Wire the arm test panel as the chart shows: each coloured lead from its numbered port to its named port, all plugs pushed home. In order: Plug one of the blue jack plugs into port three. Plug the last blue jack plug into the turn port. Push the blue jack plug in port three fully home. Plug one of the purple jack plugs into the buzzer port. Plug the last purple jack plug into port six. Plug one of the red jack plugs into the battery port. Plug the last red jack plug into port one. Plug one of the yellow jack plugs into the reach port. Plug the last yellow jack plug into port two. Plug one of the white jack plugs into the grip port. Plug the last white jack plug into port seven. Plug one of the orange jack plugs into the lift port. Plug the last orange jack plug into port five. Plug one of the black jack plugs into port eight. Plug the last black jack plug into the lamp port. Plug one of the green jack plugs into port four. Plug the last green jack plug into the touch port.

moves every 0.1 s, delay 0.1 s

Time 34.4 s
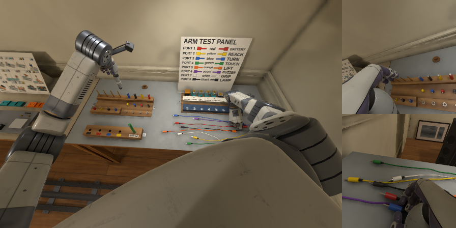C558 R623688349551586491482500402005t518534606i518564607m506543574r490540566l478539560e596603314 L438599358500600500548500412096t515512623i521394624m504394625r487393622l472396602e410587272

Rt500502498i500495499m500500497r500500497l501500497
Rt501505498i501494498
Rt500505498i501495498m500500497r500500497l501500497
Rm500500497r500500497
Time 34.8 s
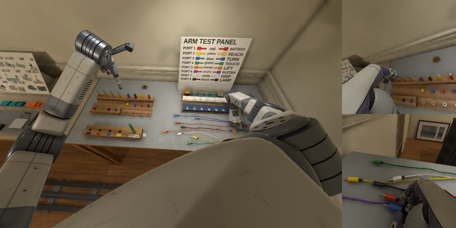C558 R623689349551586491482500402001t518535605i519560606m507543572r490540564l479539557e595603314 L438599358500600500548500412096t515512623i521394624m504394625r487393622l472396602e410587272

Rt500503499i500496499m500500497r500500497l500500498
Rm500500497r500500497l500500498
Rt500504499m500500497r500500497l500500498
R500499500i501495499m500500497l500501498
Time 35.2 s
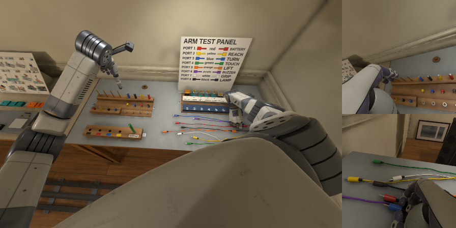C558 R623689349551586491482500402000t518536605i518559606m507543568r490540560l479539554e595603314 L438599358500600500548500412096t515512623i521394624m504394625r487393622l472396602e410587273

R500494500m500500497r500501498l500501498
R499487500501503501500l500501498
R498480501502508502500t500505498i501494498m500501498r500501498
R495475501504515503500r499501499l500501499
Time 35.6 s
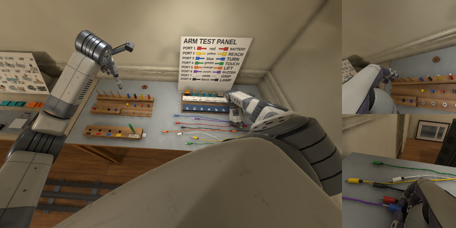C558 R622685349550586490480501402000t518536606i519559607m507543564r491541558l479541552e600600312 L438599358500600500548500412096t515512623i521394624m504394625r487393622l472396602e410587272

R491470501506522504500
R487465502509525505500m500501499r499501499
R483460504511526505500
R479457505513525504500
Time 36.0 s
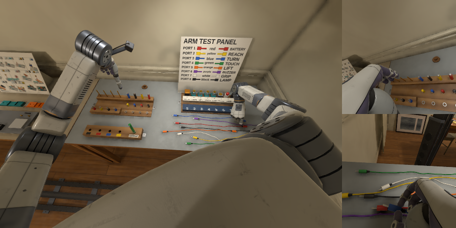C558 R618673349541590486452508413001t518536606i519558608m507545563r490542556l478541551e611592308 L438599358500600500548500412096t515512623i521394624m504394625r487393622l472396602e410587272

R476457505514525504500
R475459505515523504500e532457481
R475465504514520503500
R475470504513517503500e520467482
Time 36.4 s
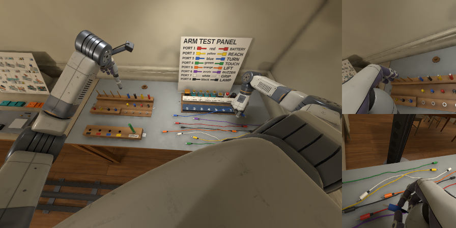C558 R609657351533594492427520435001t518536606i519558608m507545562r490542556l478541551e623577301 L438599358500600500548500412096t515512623i521394624m504394625r487393622l472396602e410587272

R473472506515516503500e515486475
R471471507517516503500
R469472508519516503500
R464474511522516503500
